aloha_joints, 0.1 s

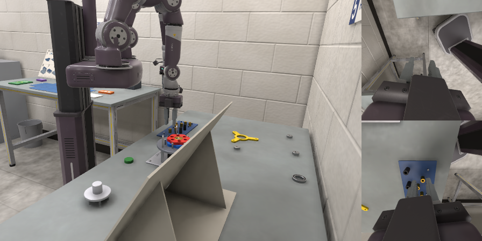R joints -26 19 62 100 23 -1 112, 282 -84 60, 1 -1 -100, -94 33 -1, 24. L joints 31 10 47 112 -1 11 -74, 288 326 145, -1 0 -100, -70 -72 1, 40. Torso joints 791. Base. Camera 202 -1127 409, 11 94 -31, 99 -10 4
[0.536, 0.175, 0.822, 1.951, -0.019, 0.201, -1.292, 0.42, -0.447, 0.328, 1.089, 1.742, 0.402, -0.021, 1.950, 0.26, 0.791, 0.000, 0.000, 0.000]

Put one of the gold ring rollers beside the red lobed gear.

[0.537, 0.175, 0.822, 1.951, -0.015, 0.201, -1.296, 0.42, -0.458, 0.311, 1.119, 1.713, 0.410, -0.011, 1.956, 0.26, 0.791, 0.000, 0.000, 0.001]
